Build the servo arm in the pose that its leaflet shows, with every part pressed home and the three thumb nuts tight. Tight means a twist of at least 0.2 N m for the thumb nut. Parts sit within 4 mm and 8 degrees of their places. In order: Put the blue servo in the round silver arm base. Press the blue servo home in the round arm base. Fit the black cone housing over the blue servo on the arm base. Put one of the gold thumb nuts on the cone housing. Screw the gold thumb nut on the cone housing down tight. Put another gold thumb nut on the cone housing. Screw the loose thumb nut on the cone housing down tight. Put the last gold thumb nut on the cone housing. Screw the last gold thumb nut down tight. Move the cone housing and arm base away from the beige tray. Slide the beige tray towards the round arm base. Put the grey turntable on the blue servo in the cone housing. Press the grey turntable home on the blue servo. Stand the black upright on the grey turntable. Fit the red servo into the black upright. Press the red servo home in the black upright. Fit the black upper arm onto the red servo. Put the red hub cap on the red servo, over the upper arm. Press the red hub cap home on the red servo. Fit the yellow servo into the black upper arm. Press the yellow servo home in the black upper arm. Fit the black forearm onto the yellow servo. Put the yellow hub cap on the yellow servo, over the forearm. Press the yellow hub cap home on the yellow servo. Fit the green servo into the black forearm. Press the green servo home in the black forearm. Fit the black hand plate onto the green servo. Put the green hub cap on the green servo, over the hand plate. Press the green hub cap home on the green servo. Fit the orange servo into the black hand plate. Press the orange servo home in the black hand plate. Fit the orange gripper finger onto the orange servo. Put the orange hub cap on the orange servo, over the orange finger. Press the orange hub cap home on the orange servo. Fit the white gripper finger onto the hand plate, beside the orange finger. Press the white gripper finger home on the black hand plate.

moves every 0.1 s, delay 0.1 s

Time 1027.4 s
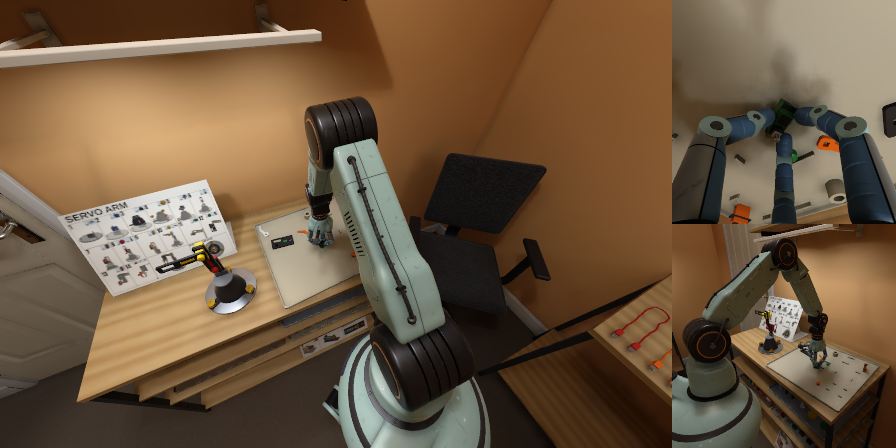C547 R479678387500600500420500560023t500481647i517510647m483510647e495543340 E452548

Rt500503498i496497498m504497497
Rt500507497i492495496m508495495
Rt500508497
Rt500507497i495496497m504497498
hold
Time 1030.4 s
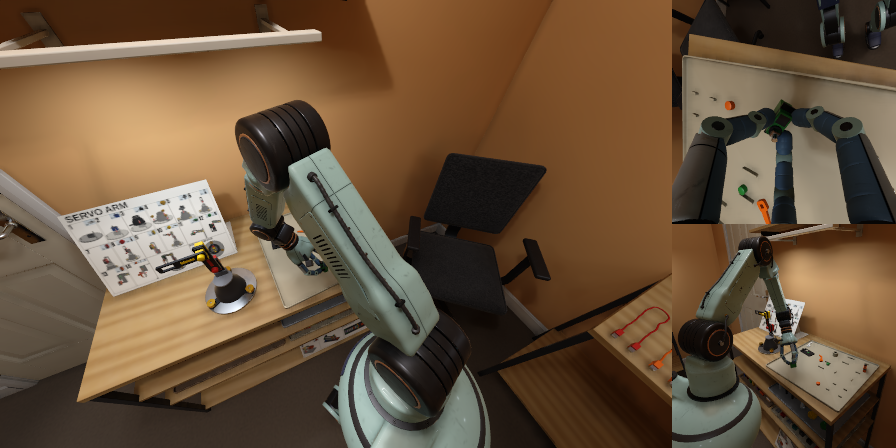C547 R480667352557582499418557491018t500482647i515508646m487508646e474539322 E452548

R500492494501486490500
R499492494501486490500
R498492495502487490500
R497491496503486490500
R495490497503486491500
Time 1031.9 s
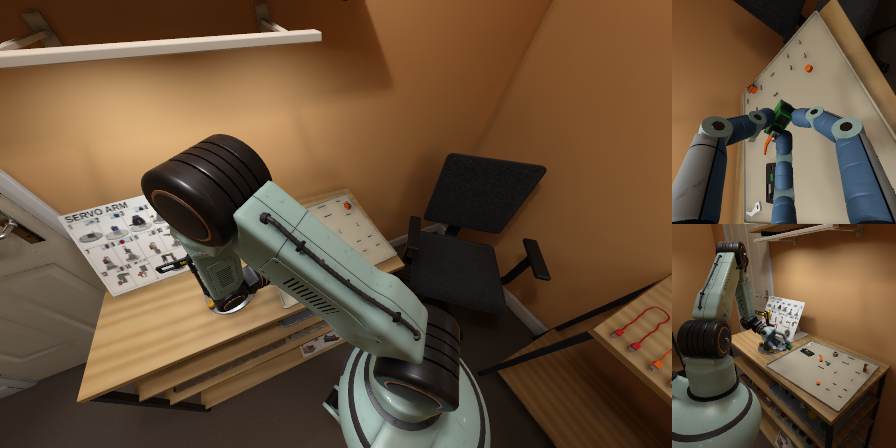C547 R469648349563541566479591464018t500482647i515508646m487508646e457541300 E452548

R479488495507484496500
R478488494507485496500
R477488492507485497500
R476488491507484497500
R475488490507484498500
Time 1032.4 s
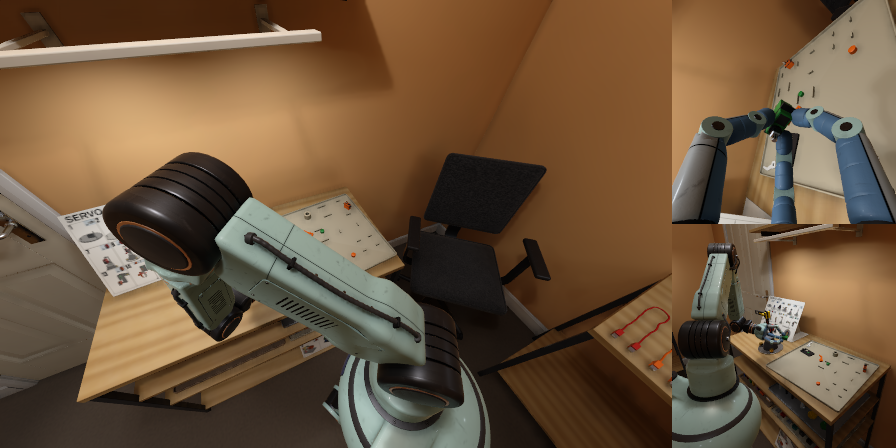C547 R456641346543527586496596472018t500482647i515508646m487508646e454541291 E452548

R474488488507484498500
R475488486507484499500
R474489484507484500500
R473489482507484500500
R473489481507483500500
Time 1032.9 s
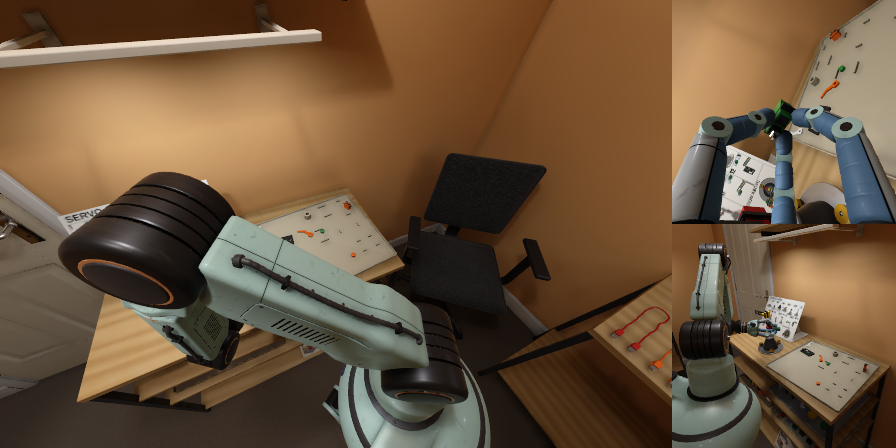C547 R441634340516514598505599485018t500482647i515508646m487508646e452541282 E452548

R474488479507483501500
R474489477507484501500
R475490475506484502500
R477490473505484502500
R475490472505484502500
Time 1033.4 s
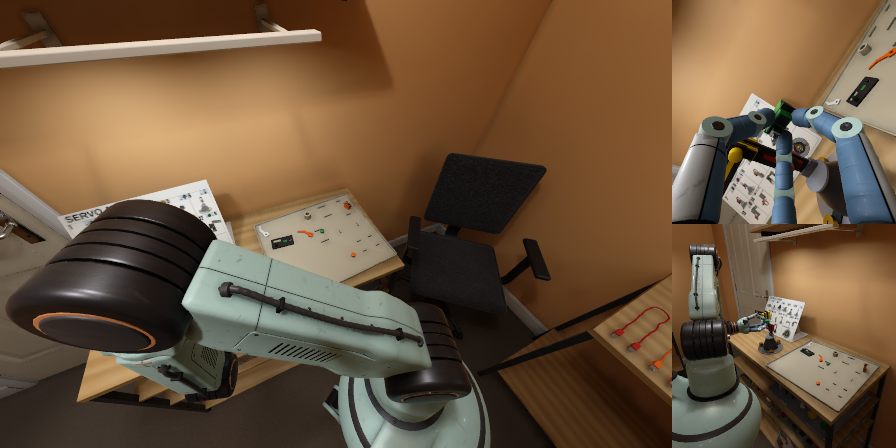C547 R426628328485502599506600499018t500482647i515508646m487508646e451542273 E452548

R473492474505485502500
R469495477504487502500
R464498481503491501500
R459502487502495501500
R457505492
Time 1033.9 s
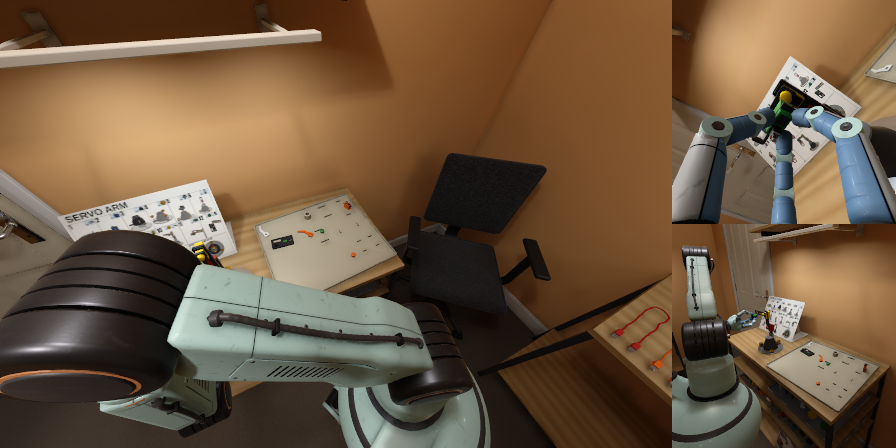C547 R408624314461493592502600508018t500482647i515508646m487508646e450543266 E452548

R461506497
R471504503
R481502506
R491501506
R497500504
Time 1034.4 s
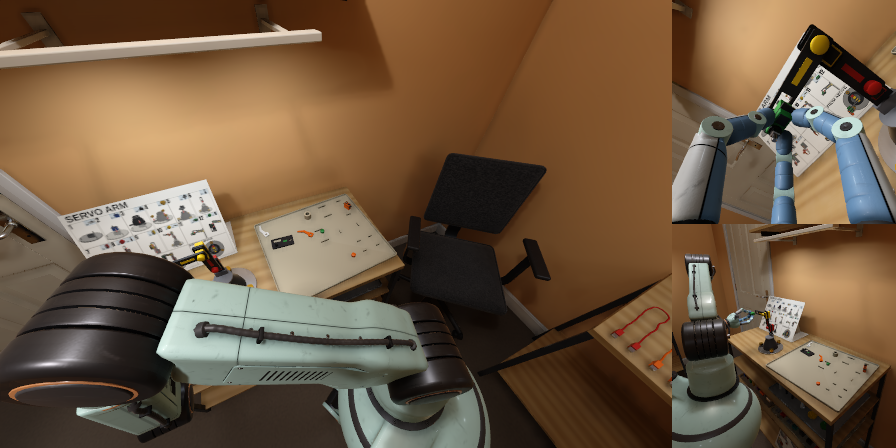C547 R390626313460493592501600509018t500482647i515508646m487508646e445550266 E452548

hold
hold
hold
R500500504500500499500
R499499507500501498500
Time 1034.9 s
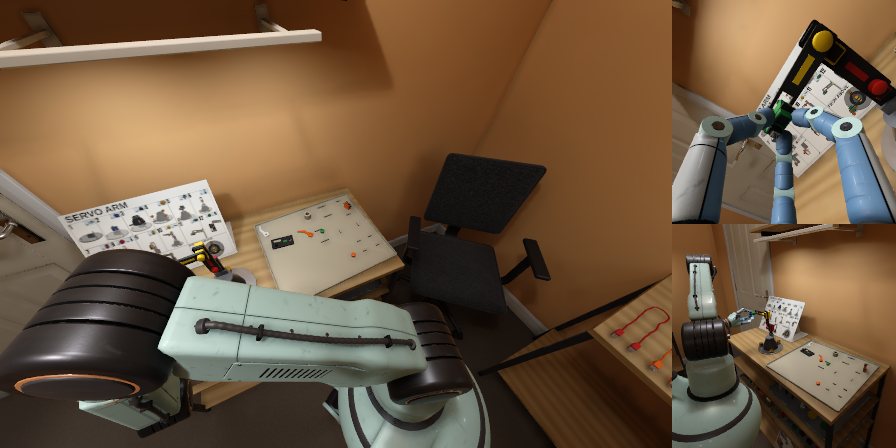C547 R390626315460493591501600509018t500482647i515508646m487508646e445550267 E452548

R499499508500502498500
R499499507499502498500
R499500505
hold
R500500500
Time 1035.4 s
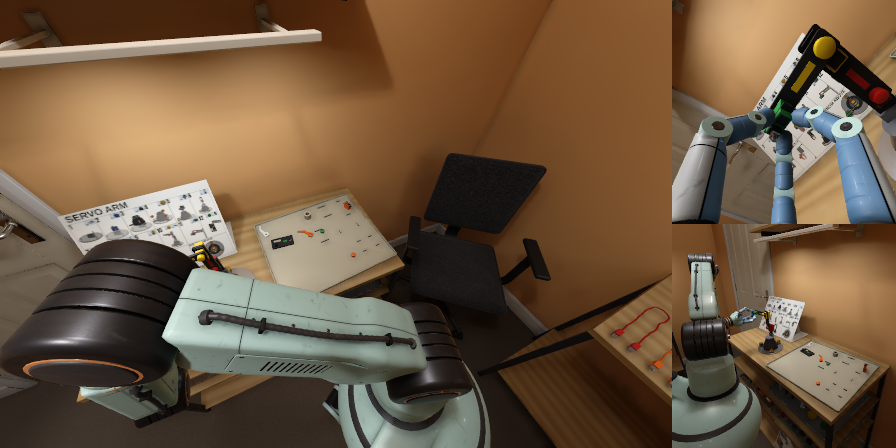C547 R389626318462495592505600508018t500482647i515508646m487508646e446549269 E452548

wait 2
R500500500501500500500
R499500500
R499500501
R499500501
R499500502
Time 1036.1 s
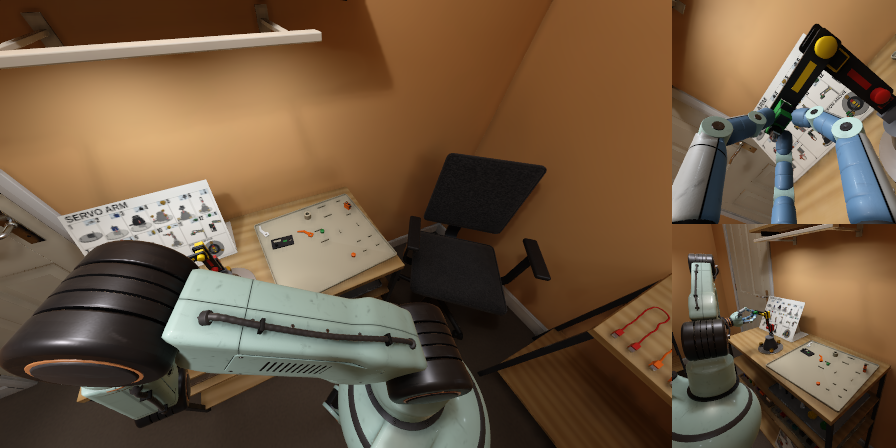C547 R389626318462494592505600508018t500482647i515508646m487508646e445550269 E452548

R498499504
R498499505
R498500505
R498500505
R498500505
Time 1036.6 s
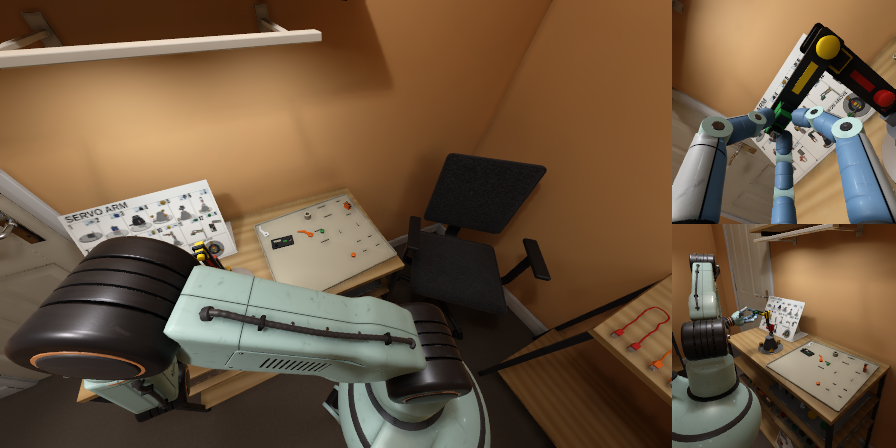C547 R388626320462494592505600508018t500482647i515508646m487508646e445550270 E452548

R498500504
R499500502
R500500501
R500500502
hold
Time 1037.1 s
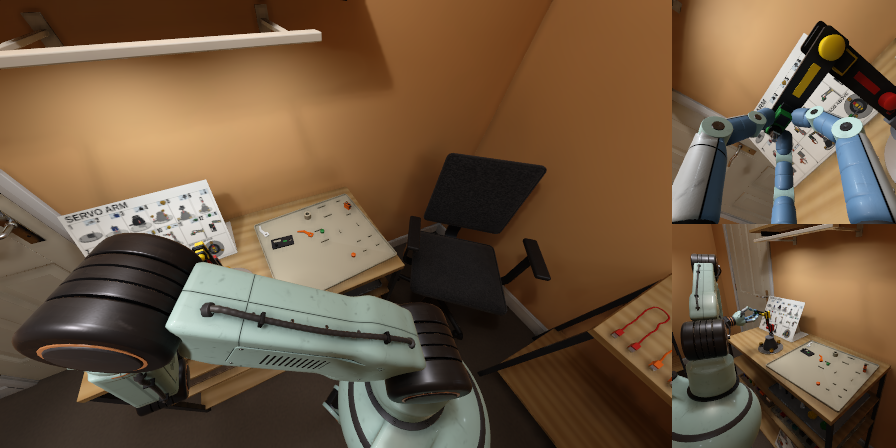C547 R387626322462494592505600508018t500482647i515508646m487508646e445550271 E452548

hold
hold
Rt500504498i498497498m501498499
Rt500499500i499500500m500499500
Rt500498500i502501500m498501500
Rt500496500i504502500m496502500
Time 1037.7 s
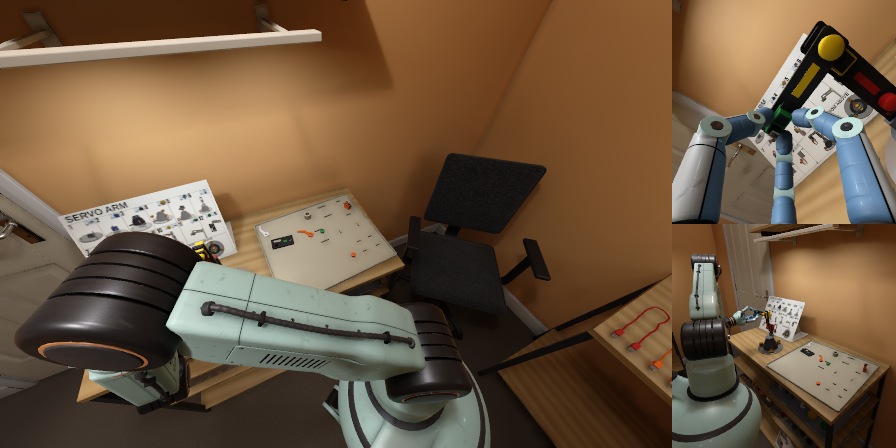C547 R387626322462494592505600508019t500480647i515509646m487508646e445550272 E452548

Rt500496500i505502500m495503500
Rt500498500
Ri502501500
hold
R500500499
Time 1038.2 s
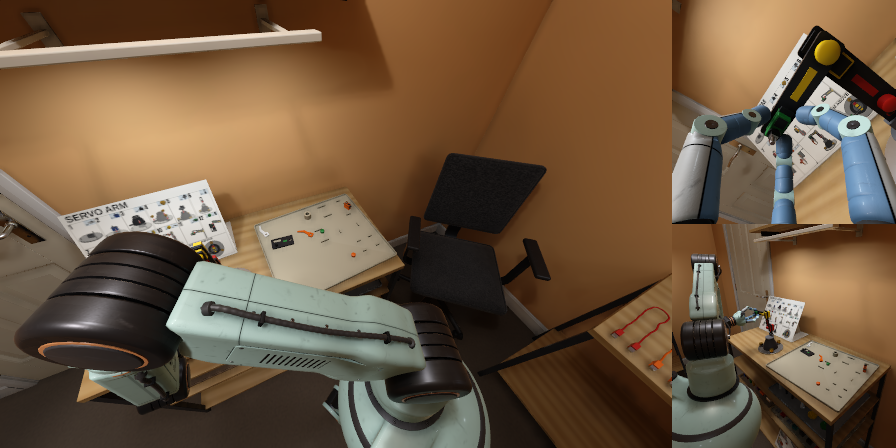C547 R387626322462494592505600508029t500476647i520511646m482511646e445550272 E452548

R500500498
R501500496
R503500492
R506501487
R507501484
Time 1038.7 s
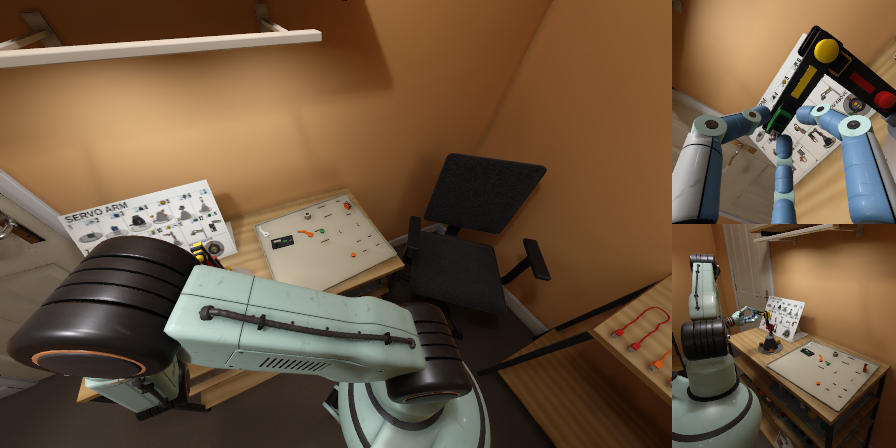C547 R388626319462494592505600508029t500476647i520511646m482511646e445550270 E452548

R506501484m498501500
R505501487
R504501492
Ri501501501m499500501
hold
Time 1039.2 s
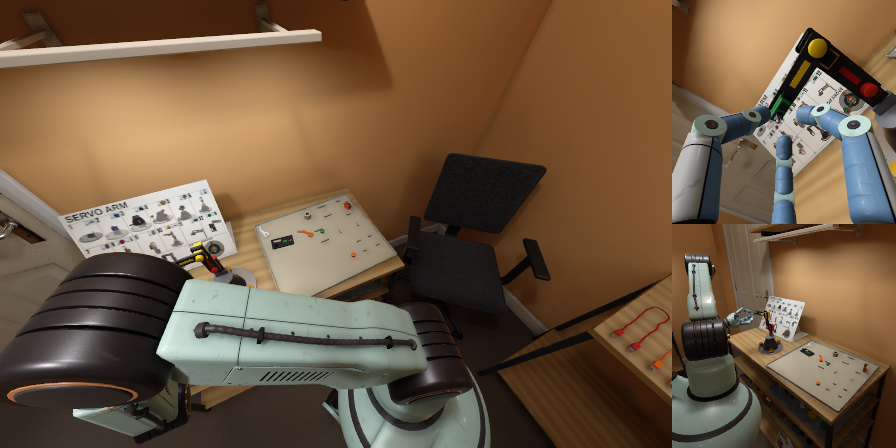C547 R391626313462494592505600508031t500476647i520511646m480512646e446549265 E452548

hold
R500499500499500501500t500488500i510506500m490506500
R500498500497501502500t500485500i513507500m487508500
R500496499493502505500
R500495498490502508500
R500494498488502510500
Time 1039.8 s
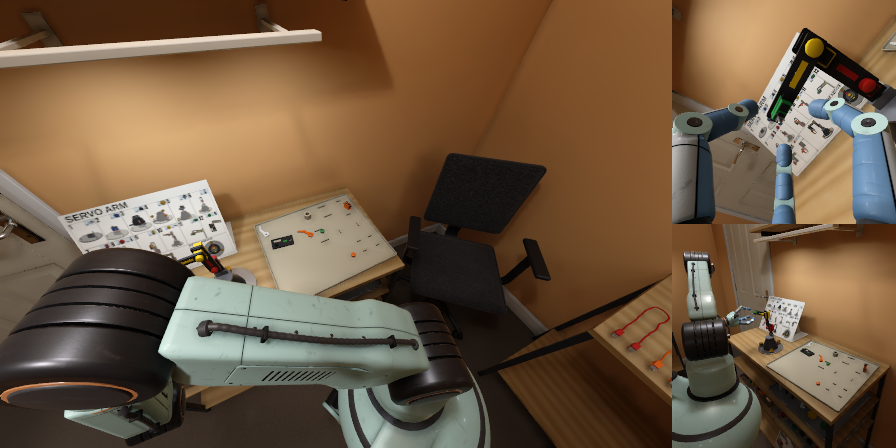C547 R391625313464499593499600501059t500462647i533518647m468519647e447548265 E452548

R500493499487502511500
R500492499487503512500
R501493498487503511500
R500493498486502511500
R500492499487502511500
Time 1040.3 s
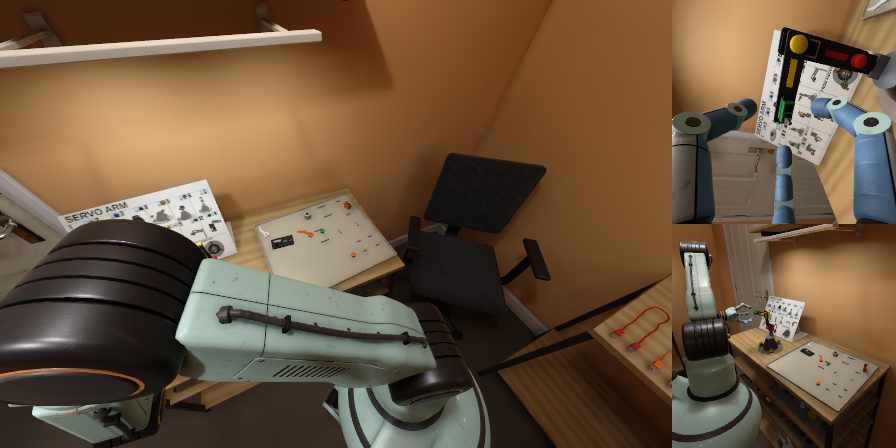C547 R391622312467514593477595478062t500461647i534519647m466520647e453539265 E452548

R501492499487503511500
R501493499486503511500
R501493499486503511500
R501493499487503512500
R501493498488505511500
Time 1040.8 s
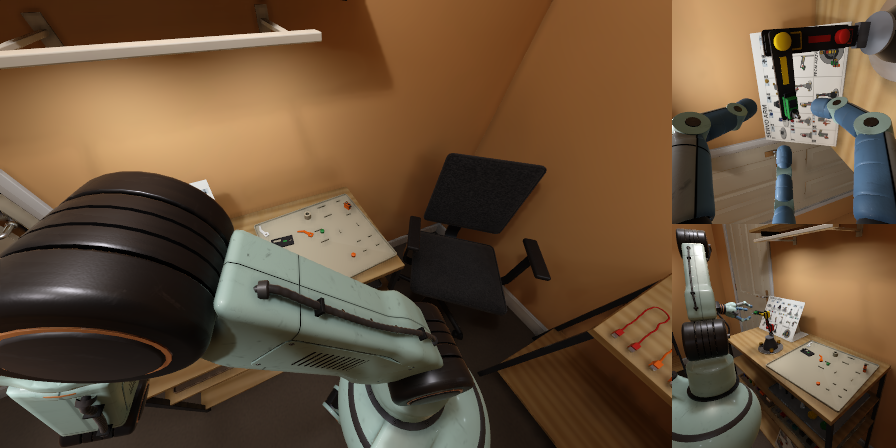C547 R392618311467529590456579458062t500461647i534519647m466520647e461530267 E452548

R500492498487506510500
R500493499487507510500
R500493499488508510500
R500492499488508509500
R500492499488508509500
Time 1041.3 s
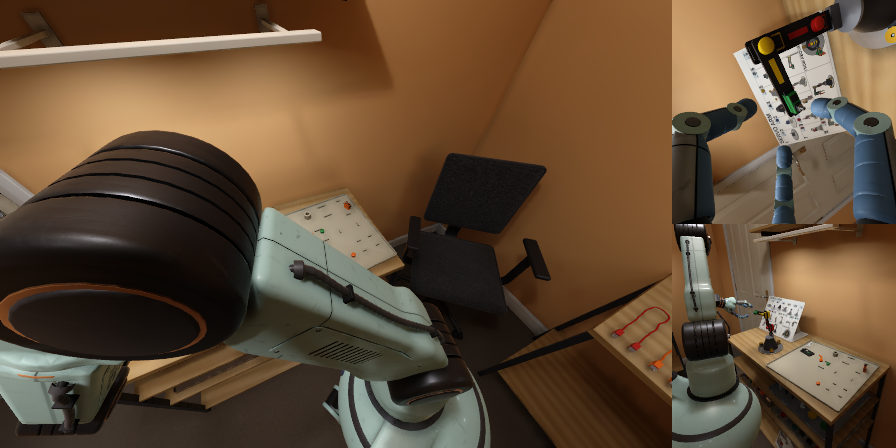C547 R392615310471543585436557449062t500461647i534519647m466520647e468525269 E452548

R500493499487509510500
R500493499487509510500
R501493500488508509500
R501493500488508509500
R500492499488509509500
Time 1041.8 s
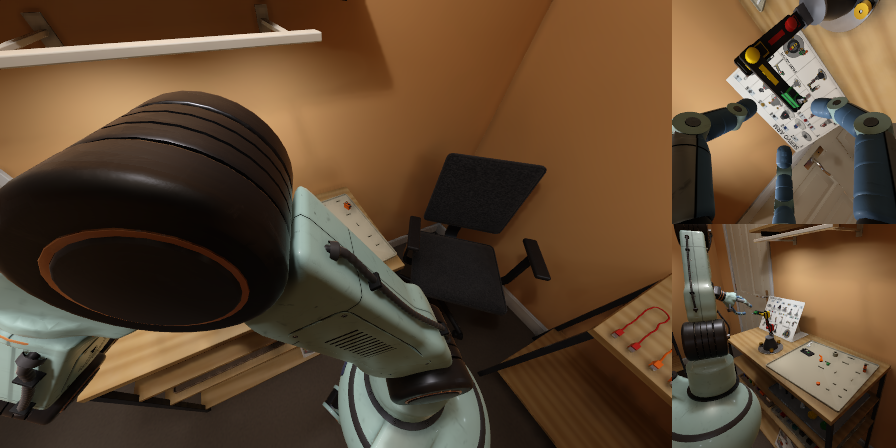C547 R393612310475557578419532450062t500461647i534519647m466520647e474520272 E452548

R500492499488509509500
R501494500488509509500
R500495501488510509500
R499496502489511508500
R498497504489512507500
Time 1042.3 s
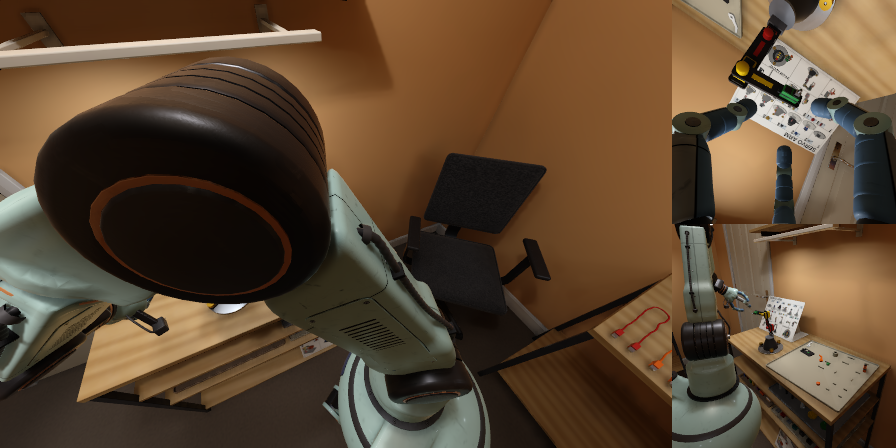C547 R393608309477570568408506462062t500461647i534519647m466520647e479517274 E452548

R498499506490512505500
R497501506490513505500
R497501507489513506500
R497500507489513506500
R498500507490514505500
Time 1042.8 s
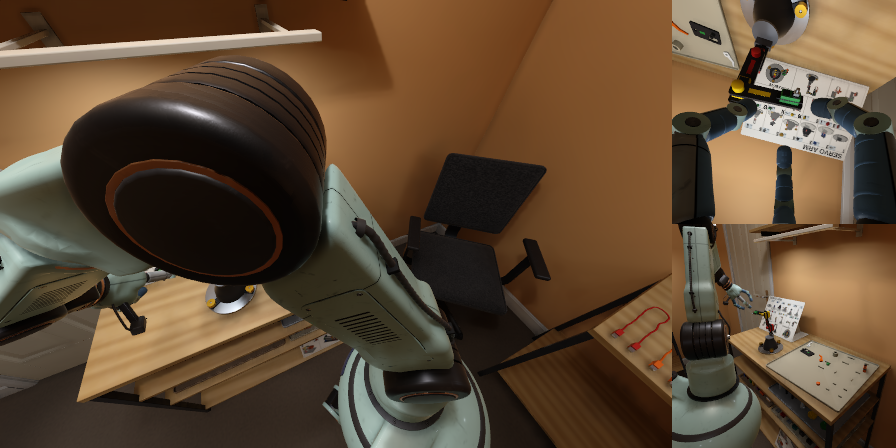C547 R392609312484580558401490486062t500461647i534519647m466520647e479518277 E452548

R497501507490513505500
R497501507490513506500
R497501507490513506500
R498501507490514505500
R498501507490514504500
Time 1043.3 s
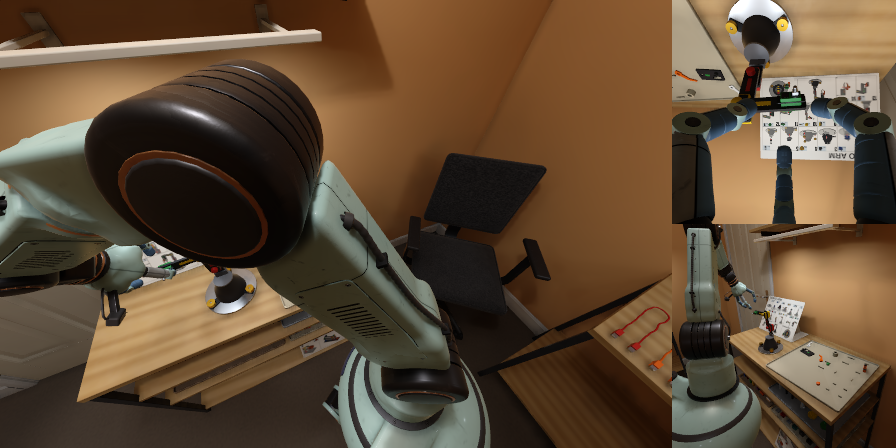C547 R390609315488588545403480515062t500461647i534519647m466520647e477519280 E452548

R497501507491514503500
R497501507491515503500
R497502506492515502500
R497501507492515500500
R497501507492515500500
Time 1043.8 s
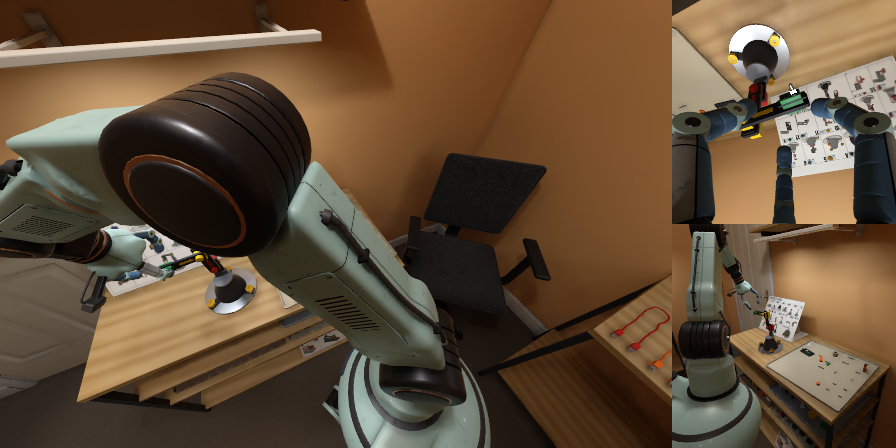C547 R389610318495594532413480545062t500461647i534519647m466520647e474522284 E452548

R497502507492516501500
R497501507492516501500
R498501507492515500500
R498501507492516500500
R497502507492516500500
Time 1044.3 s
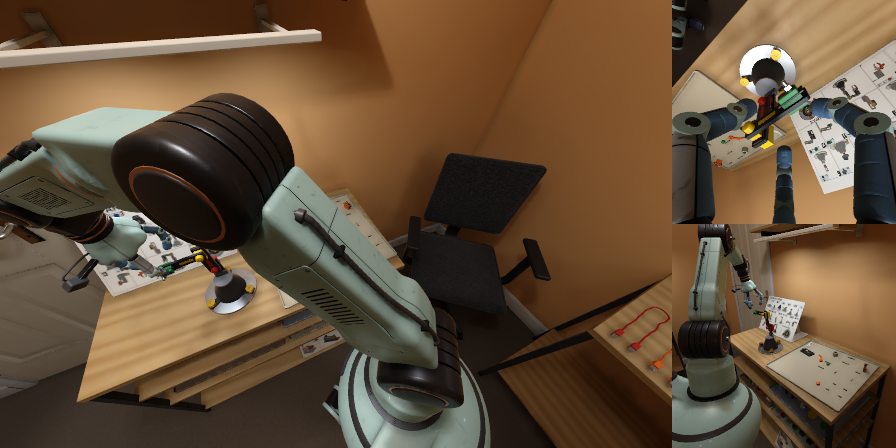C547 R388611322502598518431489571062t500461647i534519647m466520647e468526289 E452548

R497502507493515501500
R498503507493514501500
R499505505494511500500
R499508504496508500500
R499507502498505500500
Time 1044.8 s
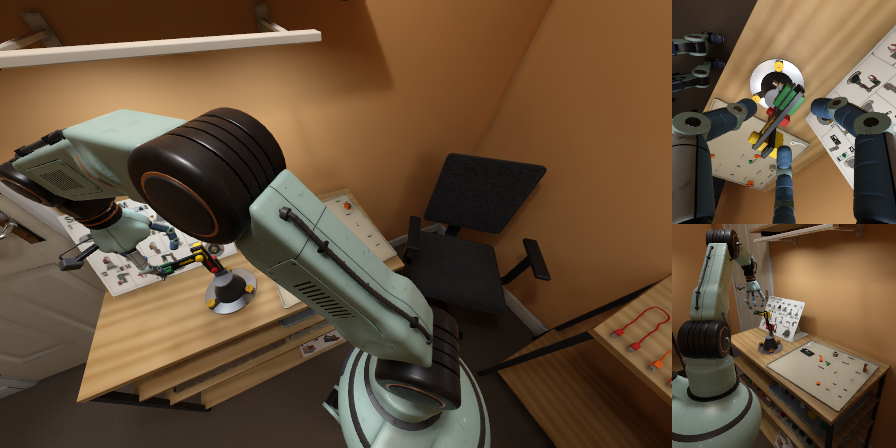C547 R386613324504600504451498587062t500461647i534519647m466520647e465531294 E452548

R500505501499502500500
R500503500
hold
hold
R500503499
R499506497501500499500
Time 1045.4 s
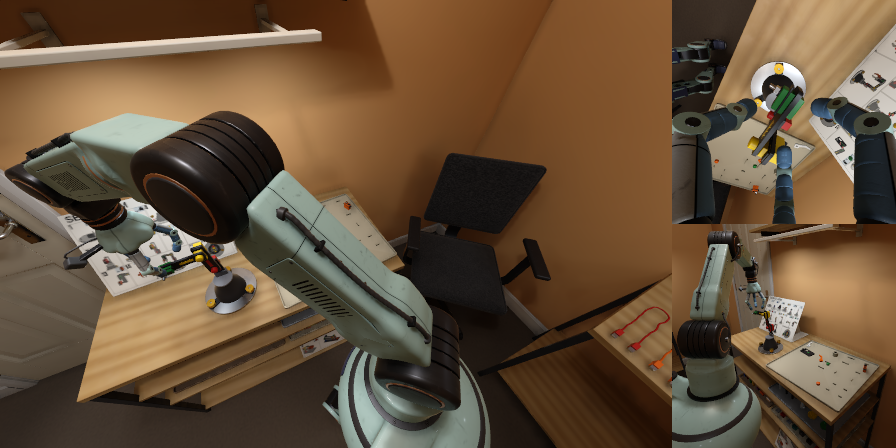C547 R386615325504600503454499589062t500461647i534519647m466520647e464532296 E452548

R499509496
R499512496501499499500
R500513497
R500513499
R500511501
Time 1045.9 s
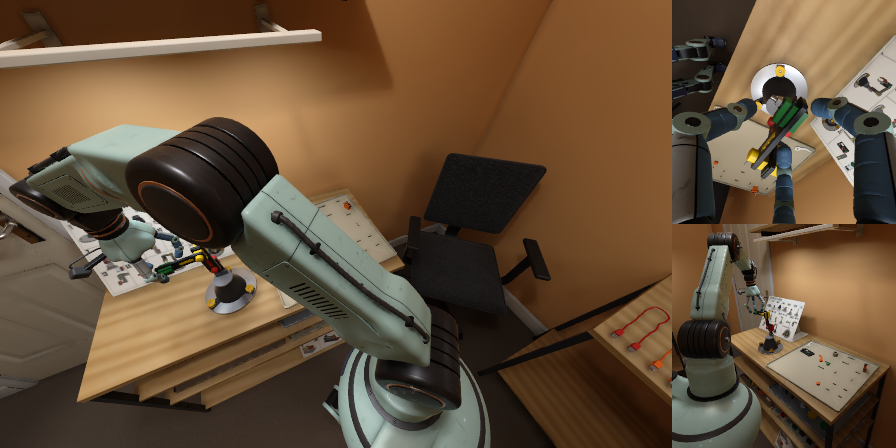C547 R386620323506600504453499588062t500461647i534519647m466520647e462534295 E452548

R500508501
R500504500
hold
hold
Rt500506500i495498500m505497500
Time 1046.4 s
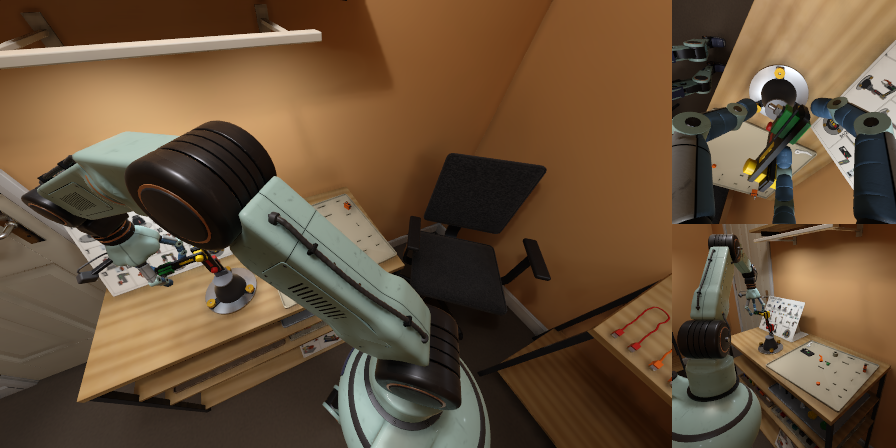C547 R386624323506600504453499588062t500461647i534519647m466520647e461535295 E452548

hold
Rt500506500i495497500m505497500
Rt500506500i495497500m505497500
Rt500506500i495497500m505497500
Rt500506500i500500499m505497500
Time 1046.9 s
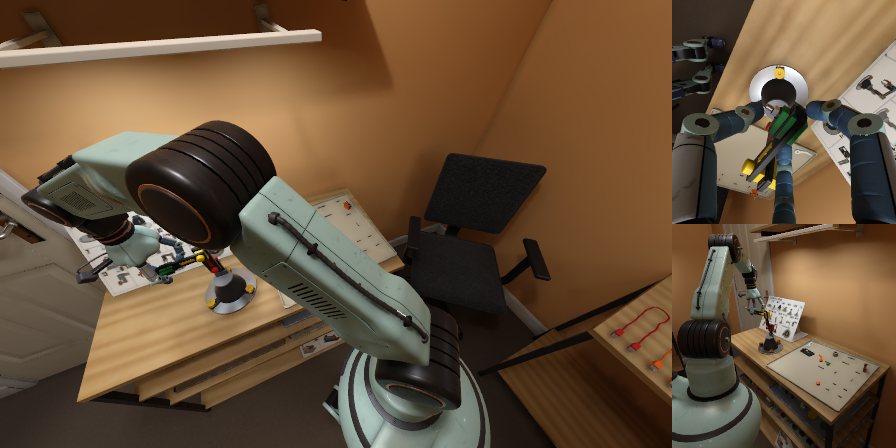C547 R386624323505600504453499588046t500470647i528516647m473516647e461535295 E452548

Rt500506500m505497500
Rt500506500m505497500
Rt500506499m500499499
Rt500506499
R500500500t500505500
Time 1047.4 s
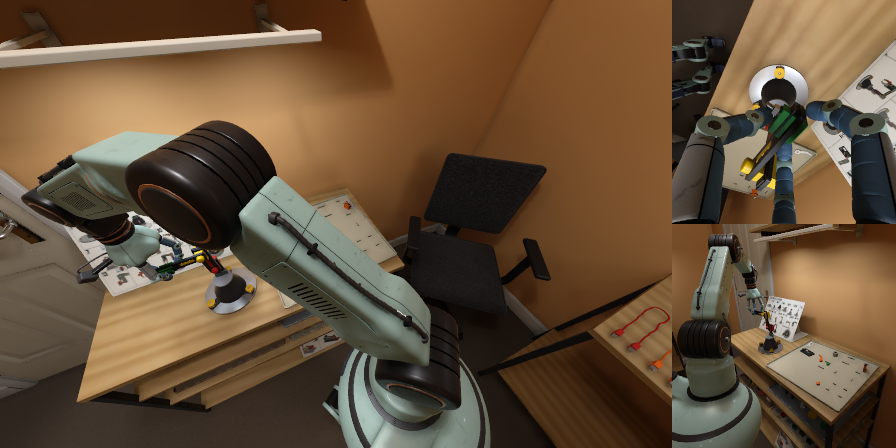C547 R386624323506600504453499588037t500480646i529516646m477514647e461535295 E452548

Rt500504500
Rt500504500
Rt500505500
Rt500506497i491495498m509494497
Rt500515491i478487491m522487489
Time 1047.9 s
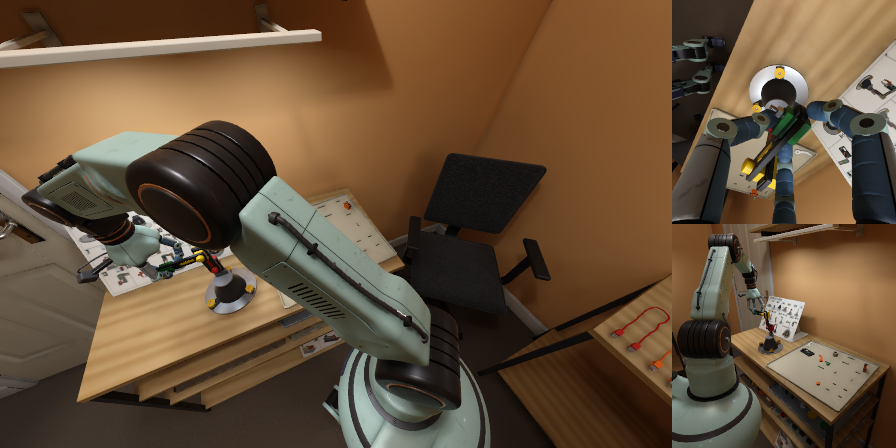C547 R386624323506600504453499588034t500485647i529517646m477515646e461535295 E452548

Rt500524484i466480481m532480479
Rt500527482i465479478m531480477
Ri470479480
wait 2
Rt500514492i484489492m516489491
Rt500501500i499500500m501500500
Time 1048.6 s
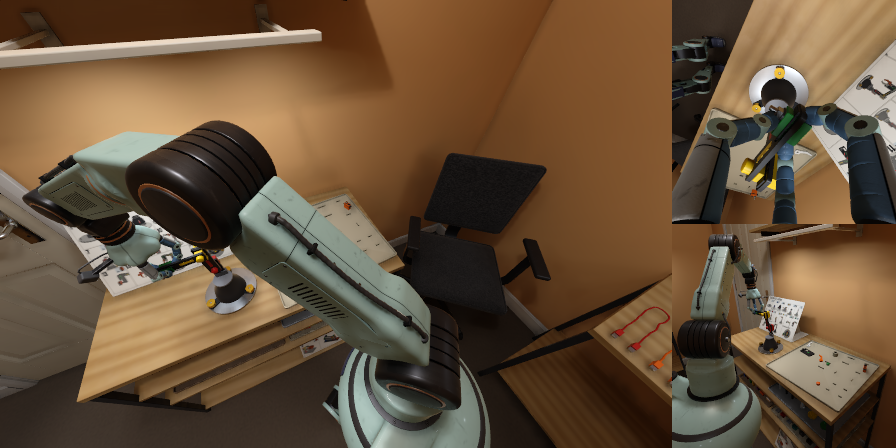C547 R386624323506600504453499588026t500487645i523515645m482512645e461535295 E452548

Rt500498500i502501500m498501500
Rt500496500i503501500m497502500
Rt500483500i509504500m491504500
Rt500469500i522510501m478511501
Rt500476501i521510501m481509501
Rt500488500i510504500m491504500
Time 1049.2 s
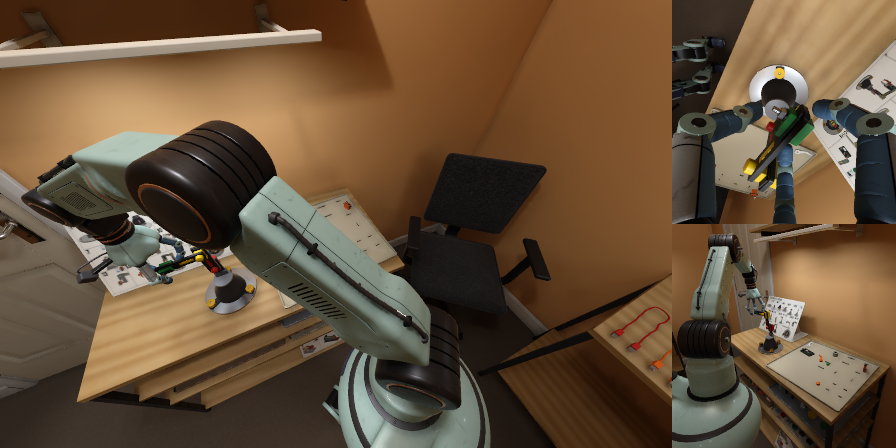C547 R386624323505600504453499588065t500462646i538523647m467520646e461535295 E452548

Ri499499500m499500500
Ri493496500
hold
hold
hold
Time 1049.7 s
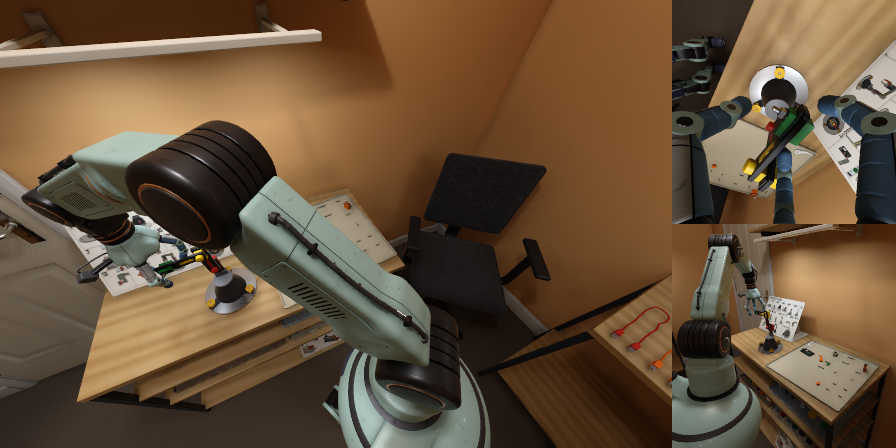C547 R386624323506600504453499588072t500456646i538523647m462522646e461535295 E452548

hold
R500498500
R500495500500500499500
R500488499
R499481499
R499479499
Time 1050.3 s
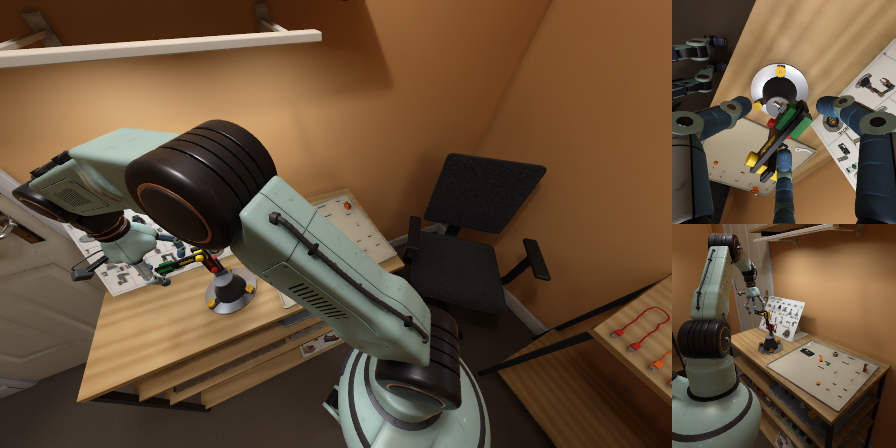C547 R386620323506600504453499588072t500456646i538522647m462522646e462534295 E452548

R499482499
R499490500
hold
R500500500
hold
Rt500505500i495497500m505497500
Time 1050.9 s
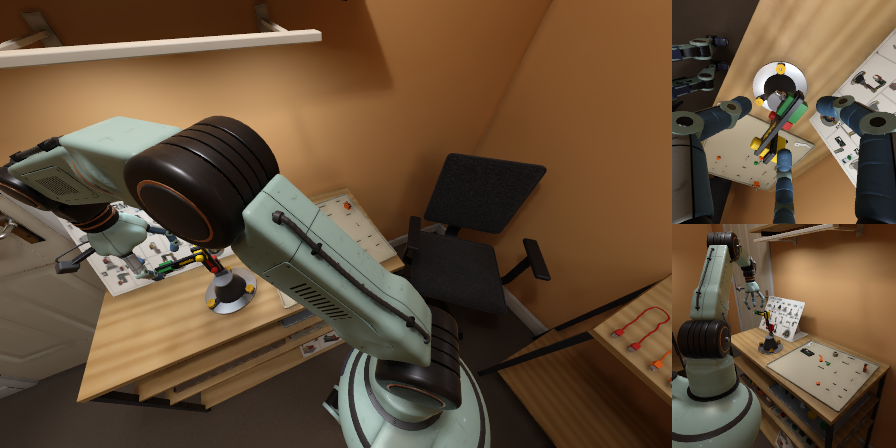C547 R386614323506600504453499588072t500456646i538522647m462522646e463533294 E452548

R503500500500498500500t500512500i490494500m510494500
R508499499500496500500i490494500m510494500
R516498499499492500500t500511500i490494500m510494500
R522497498499488500500t500511500i490494500m510494500
R527496498499485500500i493496500m506496500
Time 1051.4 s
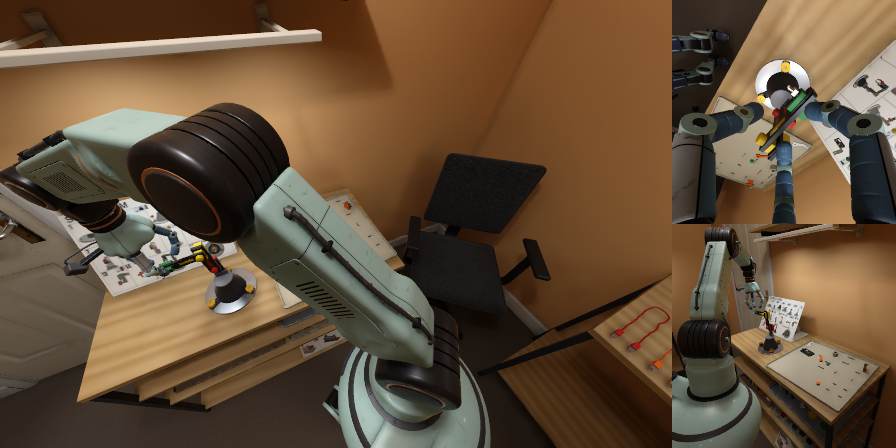C547 R391613322506600504445500584044t500470646i526515647m474515646e466530294 E452548

R531495498499483499500t500507498i489494496m510494496
R532495497499482499500t500503500i496498500m503498500
R531495497499483499500t500507497i490494495m509494496
R532495498499483499500t500517492i480488488m520488488
R532496498498482499500t500502500i497498499m503498499
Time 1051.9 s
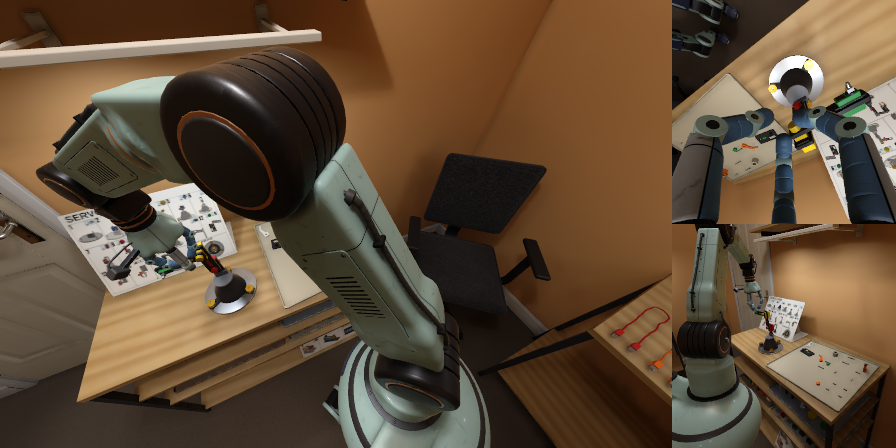C547 R407611321505600504421501562016t500482644i513508643m486508643e480519291 E452548

R530497498498482499500t500505498i493496497m507496497
R528498500499483499500t500490505i512507507m489507507
R523503505499483499500
R517508510499483499500i510506505
R511514517499483499500
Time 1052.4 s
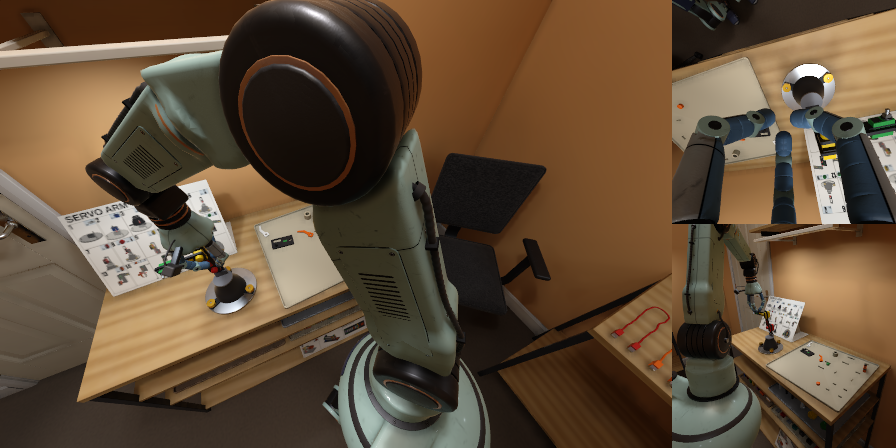C547 R422611322504600503405503532021t500480646i516509646m484509646e492513289 E452548

R507519521499482499500
R504521524499482500500m499501500
R503521524500482500500
R503521524500483500500
R503521524500483500500
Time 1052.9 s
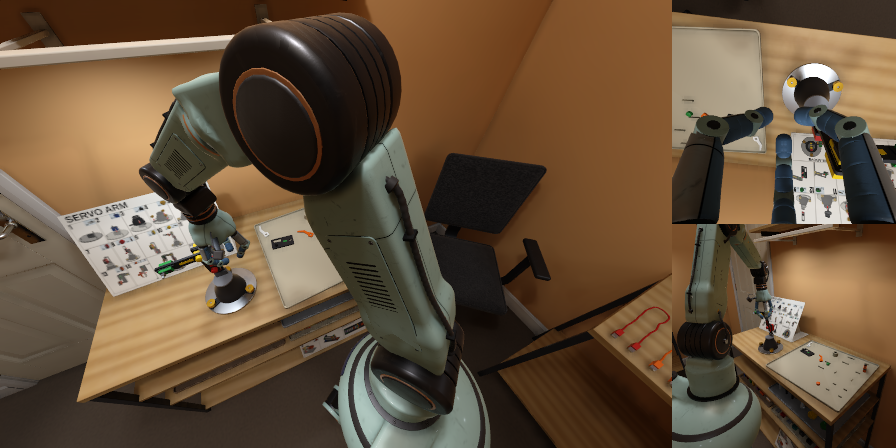C547 R425621334503600502400503498026t500479646i518510647m482510646e490515294 E452548

R503521524500482500500
R503521523500482500500
R503521523500483500500
R504521524500483500500
R504521524500482500500
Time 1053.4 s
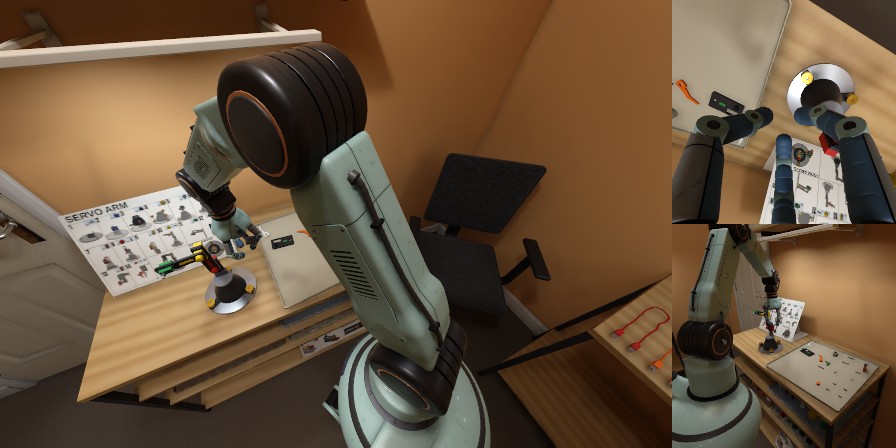C547 R427633347502600502406503466026t500479646i518510647m482510646e484521302 E452548

R503521524500482500500
R504522524500482500500
R503521524500483500500
R503521523500483500500
R503521524500482500500
